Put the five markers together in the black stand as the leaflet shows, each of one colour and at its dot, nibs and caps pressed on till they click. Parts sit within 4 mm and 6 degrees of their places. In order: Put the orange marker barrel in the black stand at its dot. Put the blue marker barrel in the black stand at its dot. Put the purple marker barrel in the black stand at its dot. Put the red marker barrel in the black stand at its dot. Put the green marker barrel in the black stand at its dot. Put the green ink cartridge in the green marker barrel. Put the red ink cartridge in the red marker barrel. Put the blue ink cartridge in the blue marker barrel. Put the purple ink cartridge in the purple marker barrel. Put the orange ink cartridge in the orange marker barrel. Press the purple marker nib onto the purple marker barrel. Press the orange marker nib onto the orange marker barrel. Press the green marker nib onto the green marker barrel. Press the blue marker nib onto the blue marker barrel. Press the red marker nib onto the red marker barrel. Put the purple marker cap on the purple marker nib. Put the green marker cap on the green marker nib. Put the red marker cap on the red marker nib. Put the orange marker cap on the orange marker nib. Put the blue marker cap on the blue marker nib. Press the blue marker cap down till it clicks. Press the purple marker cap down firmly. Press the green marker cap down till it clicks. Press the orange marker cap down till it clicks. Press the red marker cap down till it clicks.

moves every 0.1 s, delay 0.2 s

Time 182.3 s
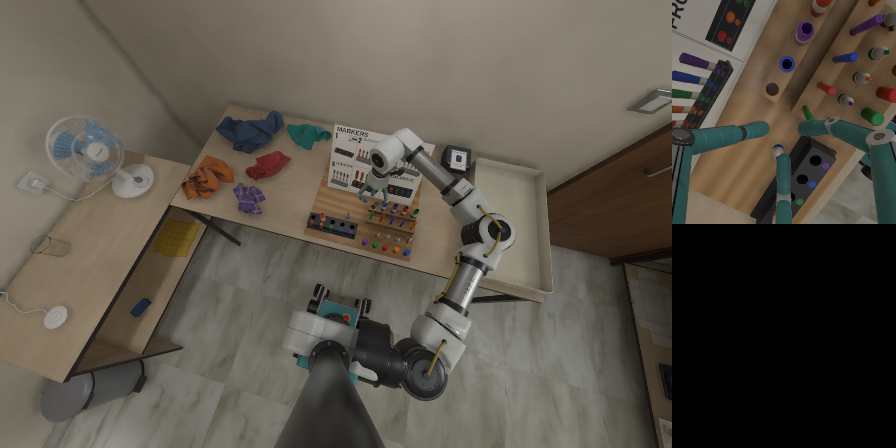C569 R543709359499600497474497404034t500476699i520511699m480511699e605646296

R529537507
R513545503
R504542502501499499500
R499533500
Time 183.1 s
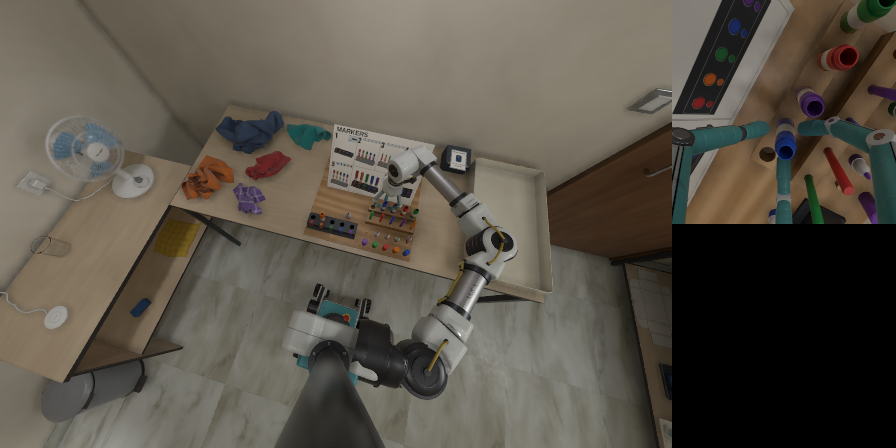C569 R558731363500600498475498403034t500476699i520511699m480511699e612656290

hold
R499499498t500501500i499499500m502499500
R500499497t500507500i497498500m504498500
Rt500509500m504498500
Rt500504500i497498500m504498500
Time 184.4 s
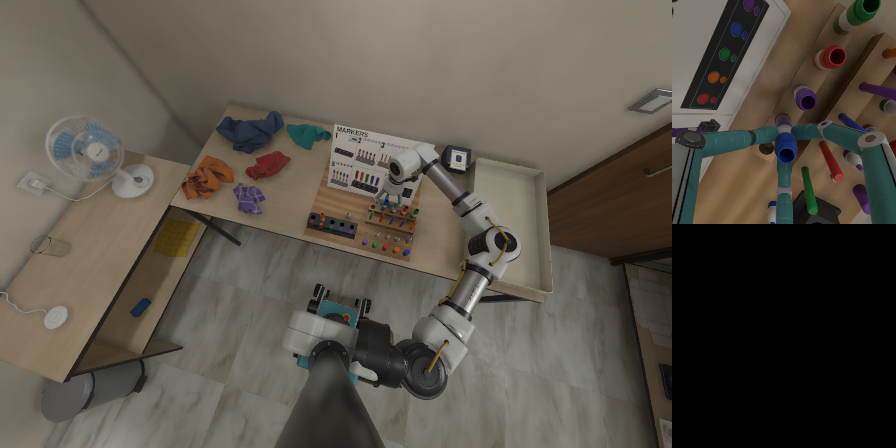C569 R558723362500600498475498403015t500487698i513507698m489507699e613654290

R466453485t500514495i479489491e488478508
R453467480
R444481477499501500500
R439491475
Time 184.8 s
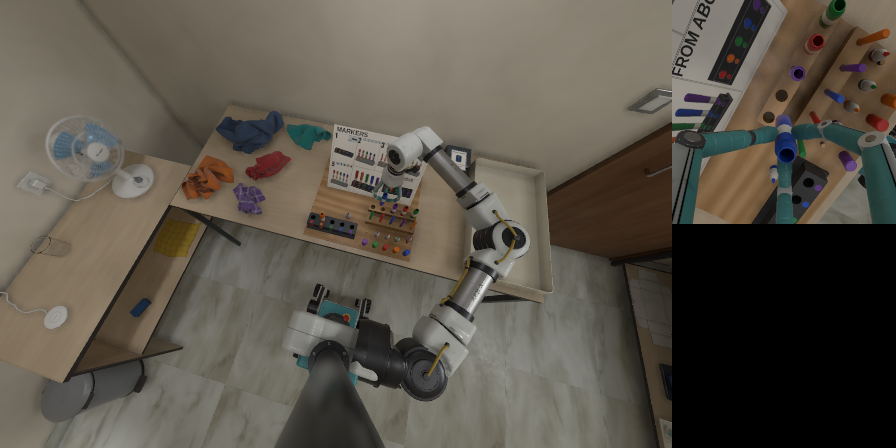C569 R550705359500600498475498403015t500487698i513507698m489507699e611644291

R437500474
R437507474
R440516476
R447524478
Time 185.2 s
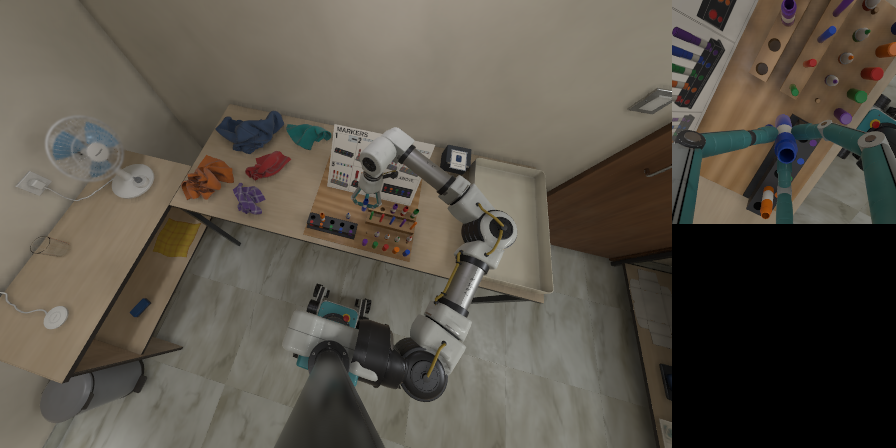C569 R529702350500600498474498404015t500487698i513507698m489507699e602641296

R460532482
R475534487
R487530492
R494522496
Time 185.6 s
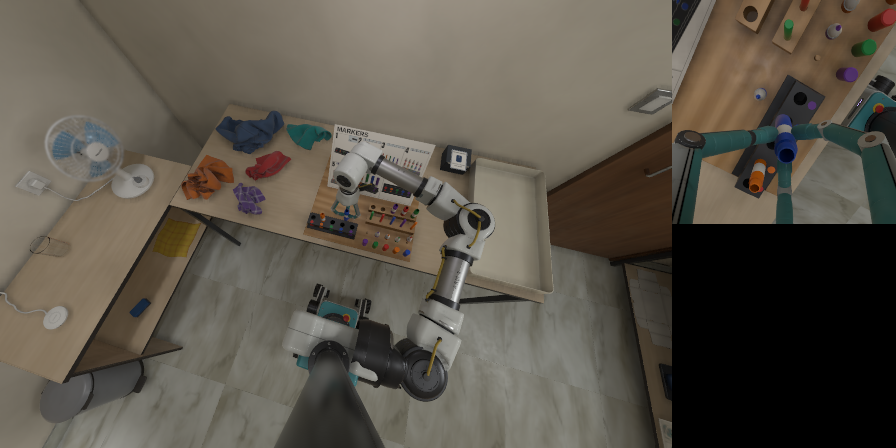C569 R513712343500600497474498404015t500487698i513507698m489507699e593644303

R497513498
hold
hold
hold
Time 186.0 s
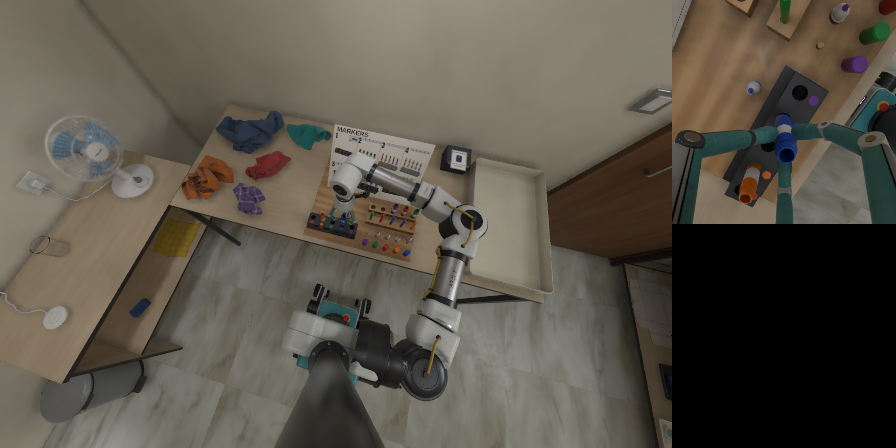C569 R511719341500600497474497404015t500487698i513507698m489507699e591649304

R499500499
R499501498
R499504498
R499506498
R499509499
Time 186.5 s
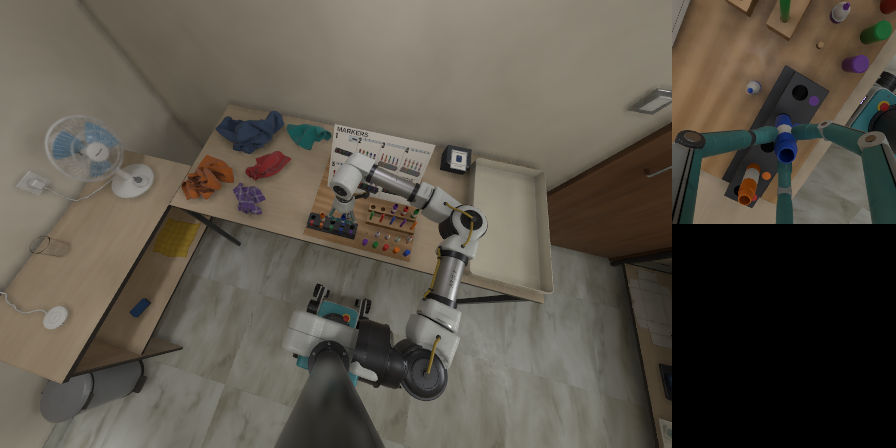C569 R510720341500600497474497404015t500487698i513507698m489507699e592650304

R499511499
R499514500
R499516501
R498516501
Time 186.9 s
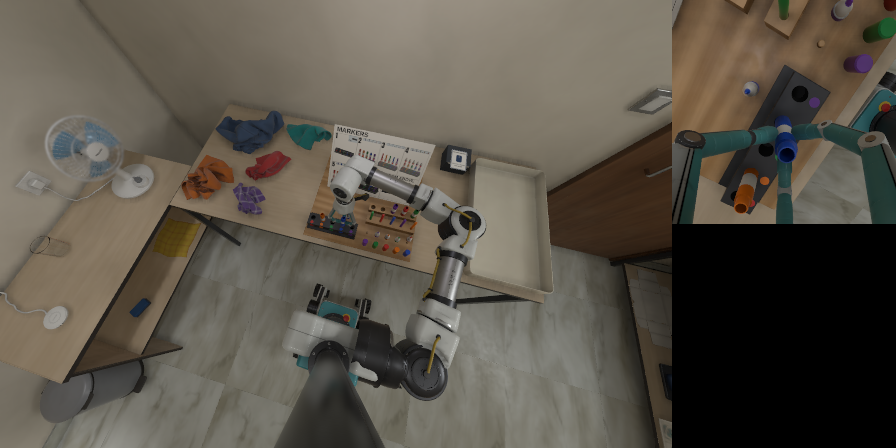C569 R510723341500600497474497404015t500487698i513507698m489507699e592652304

R498513500
R499508500
R499503500
hold
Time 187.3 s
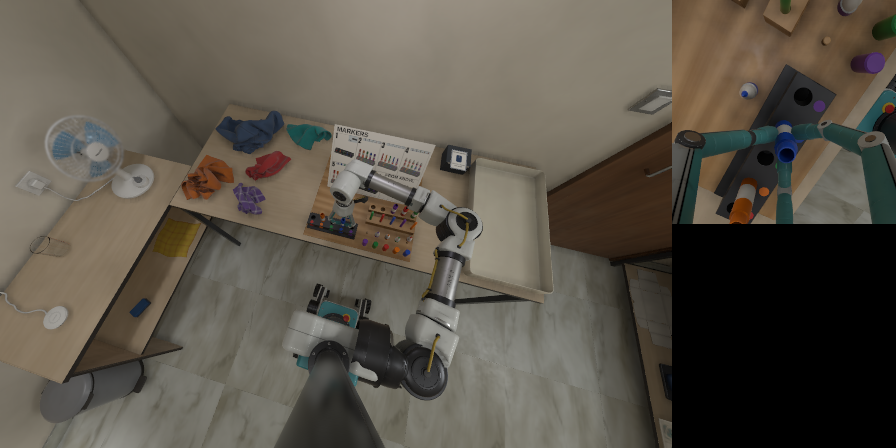C569 R510729341500600497474497404015t500487698i513507698m489507699e591655304

hold
Rt500507498i489494496m510493496
R499499500t500501500i500500501m500500501
R499498500t500499500i501500500m499500500
Rt500499500i501501500m499501500
Rt500498499i501501499m499501499
R499499499t500498500i502501500m498501500
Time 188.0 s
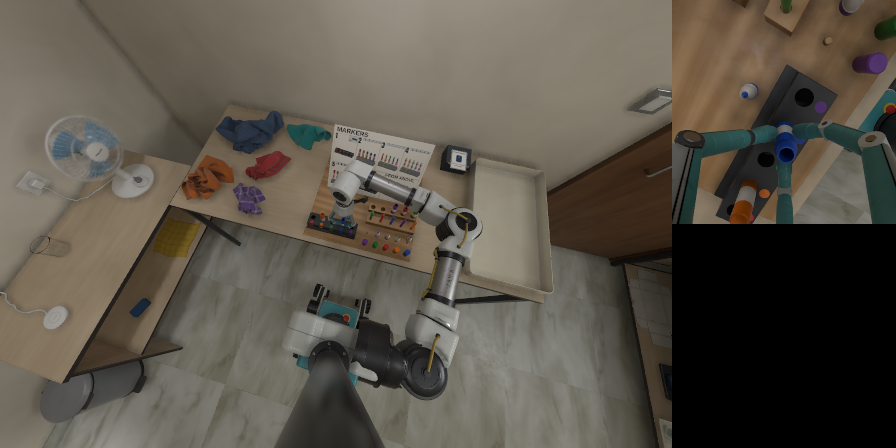C569 R510729342500600497474497404018t500486698i514508699m487508699e591655304

Rt500494501i504503500m495502500
Rt500494501m495502500
Ri503502501
Rt500498501m498501501
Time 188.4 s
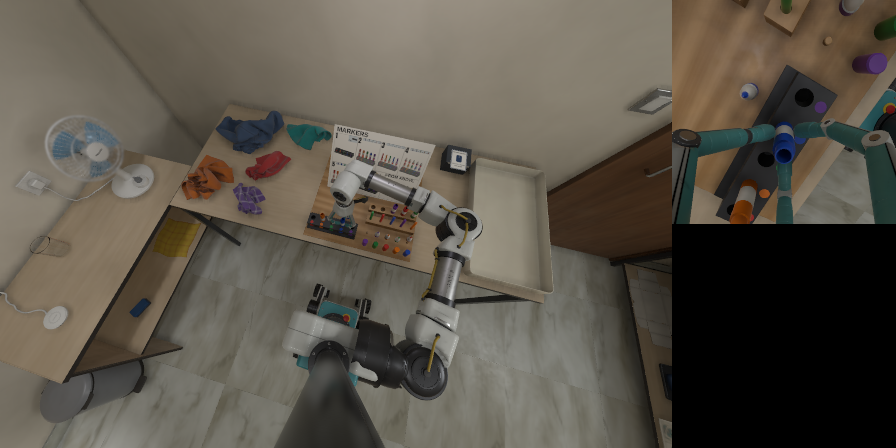C569 R510729342500600497474497404025t500482698i517510699m484510699e591655304

hold
R499498499
R499493499
R499485499
R500474500
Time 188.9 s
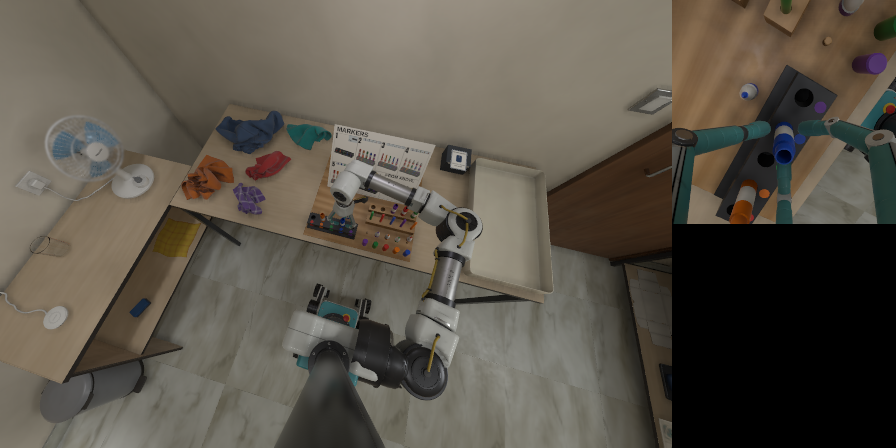C569 R510729342500600497474497404034t500477700i520512700m480512700e591655304

R501462500
R513459504
R532465510
R550477514
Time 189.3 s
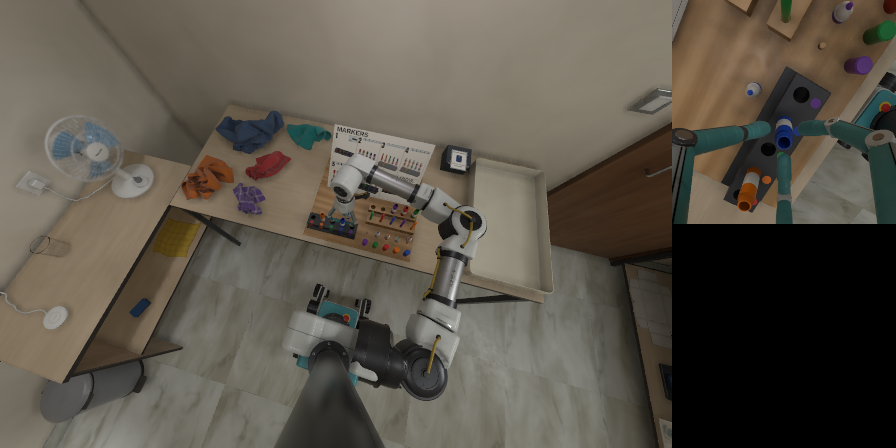C569 R511719342500600498474498403034t500477700i520512700m480512700e592651303

R559487517
R561493517
R561496518
R561498517
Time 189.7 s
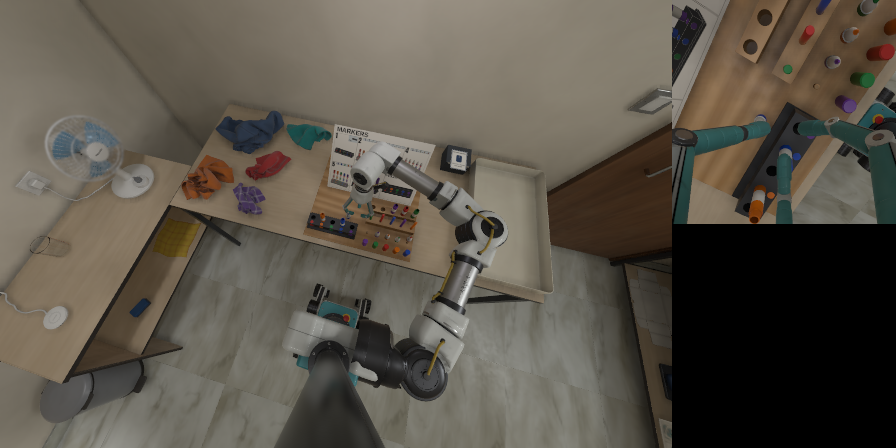C569 R528712347499600497474497404034t500477700i520512700m480512700e601647298

R560499516
R560500516e525500478
R560501516e522500479
R553510514
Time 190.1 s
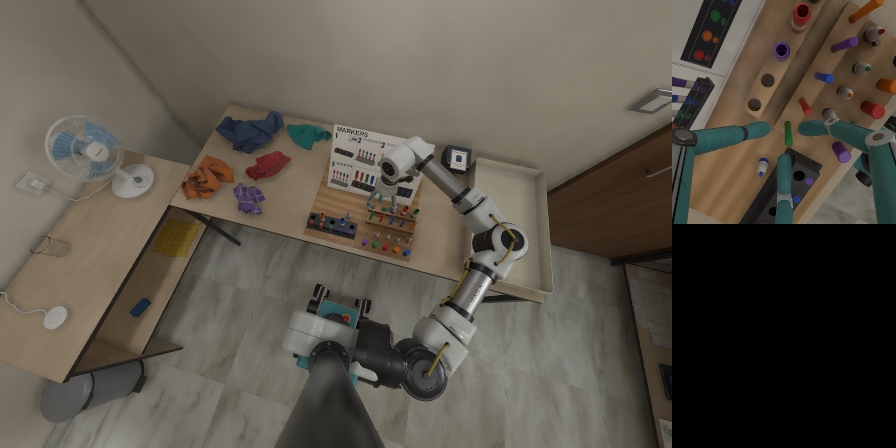C569 R550711354499600497474497404034t500477700i520512700m480512700e612647290

R539526510
R523540506
R510544503
R502538500
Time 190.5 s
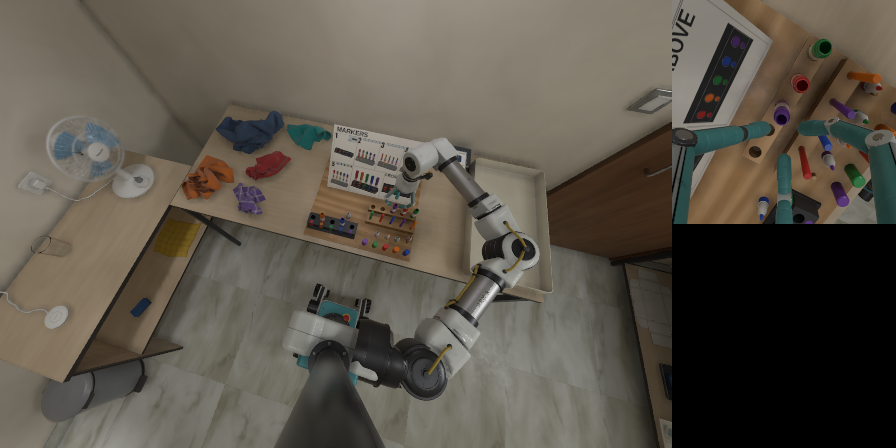C569 R567715359499600497474497403034t500477700i520512700m480512700e618649284

R499527499
R499517499501500500500
hold
hold
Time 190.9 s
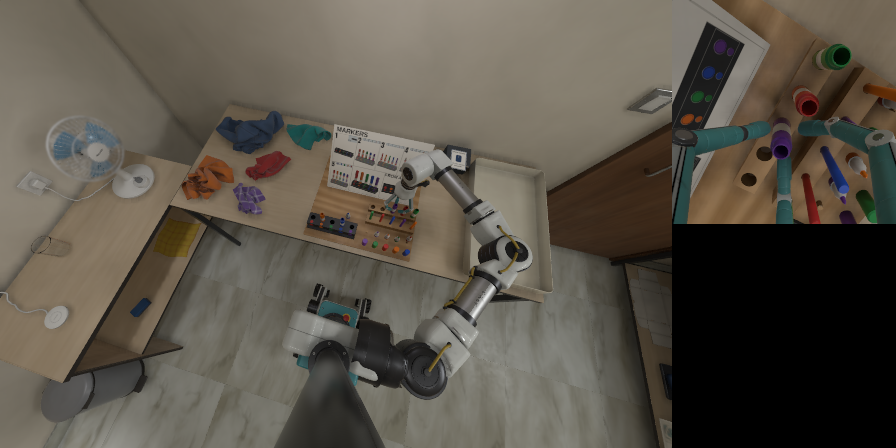C569 R570730359500600497474497403034t500477700i520512700m480512700e619656283

hold
hold
R497499500t500506500i495497500m505497500
R496498500
Rt500506500i495497500m505497500
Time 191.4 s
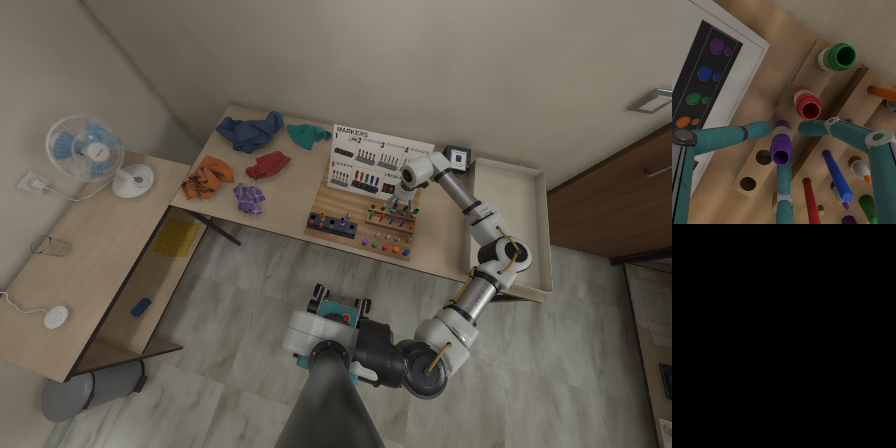C569 R570732359499600498474498403033t500478700i520512700m480512700e620657283

R498498500t500504498i495497498m505497498
Rt500512496i486491495m515491495
R499497500t500502499i498498499m503498499
R499489499t500506499i492496498m508495498
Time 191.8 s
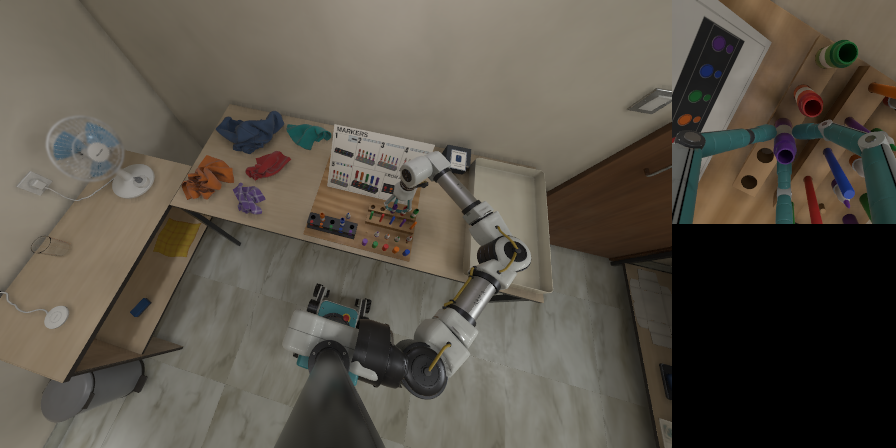C569 R569732360499600498474498403018t500485699i513508699m486508699e619657283

R499478499t500512496i484492494m515491494
R498462498t500515495i481490492m518489492
R494449497t500513496i484491494m516490493
R486440493t500511497i486492495m514491494
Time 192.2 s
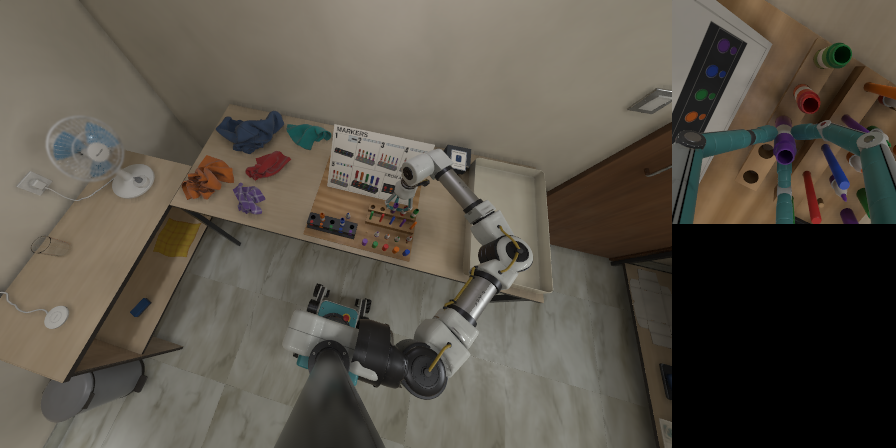C569 R569727359499600498474498403016t500486698i513507699m488508699e619655283

R476440488t500510497m513491495
R463448483t500509497i487493495m512492495e490473507
R452460479t500508498i488494496m511492496e486478511
R444474475t500507498i489495496m510493496
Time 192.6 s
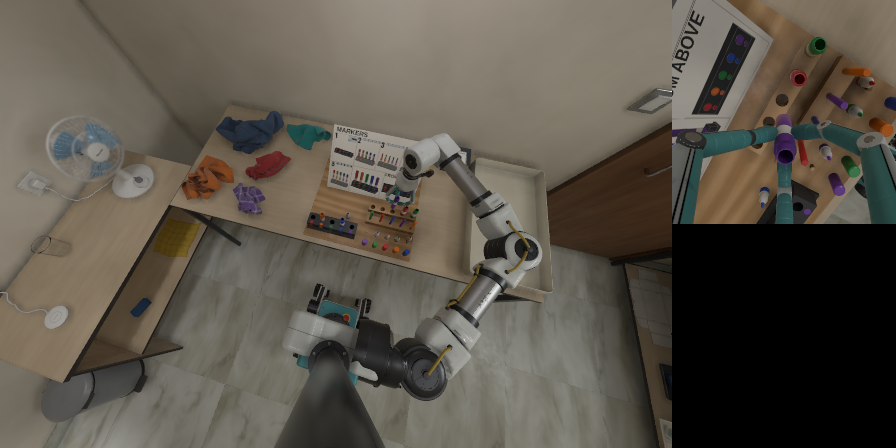C569 R564707357499600498474498403016t500486699i513507699m488508699e618647284

R439486474i490495496
R438498474t500507498i491495497m509494497
R438507474t500506498m508494497
R443523475i492496497
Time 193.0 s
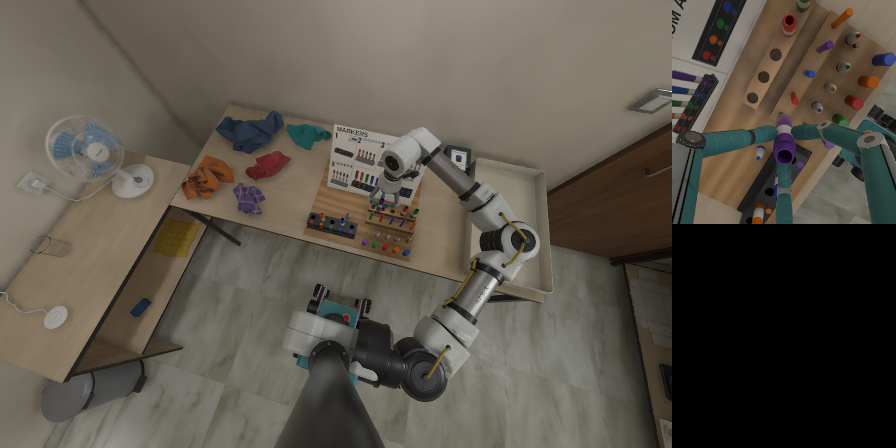C569 R547699350500600498474498403016t500486699i512507699m488507699e612640289

R450535478m508495497
R464542483
R477542490
R489534495i491495497m509494496
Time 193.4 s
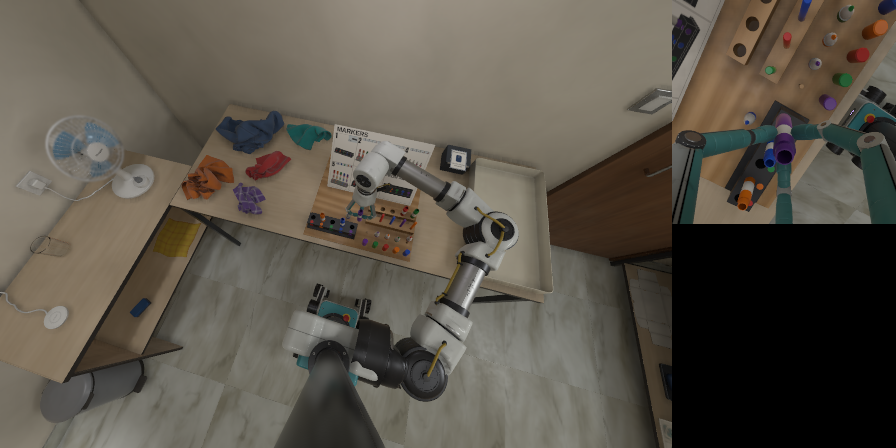C569 R527705341500600498474498403016t500486699i513507699m487507699e604642296

R495524498t500507498
R498513499
Ri490495497
Rm510493496
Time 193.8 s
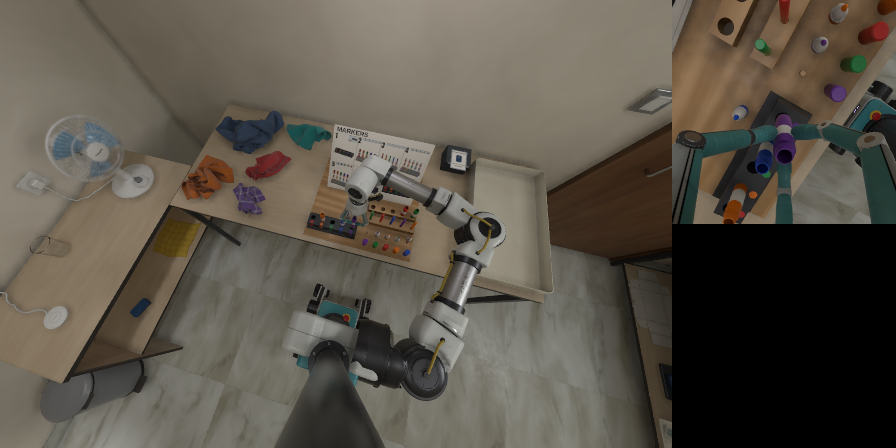C569 R522719338500600498474498403016t500486699i513507699m487508699e602649298

hold
hold
R498500499m509494497
R498502500
R498504500
